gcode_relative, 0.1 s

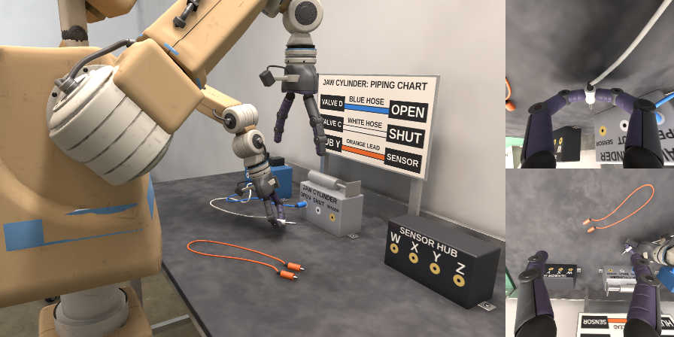R 404 -68 290, 0 0 -100, 0 100 0, 126, tips 0 -74 146, 0 74 147. L 492 119 24, 28 -26 -92, 68 73 0, 10, tips 0 14 129, 0 -12 130. Base. Camera -28 -675 426, 46 85 -25, 88 -48 1

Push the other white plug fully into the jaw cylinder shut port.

T2 G91 G1 X0.2 Y-0.5 Z0.8 A0.0 B0.0 C0.7 S0.0
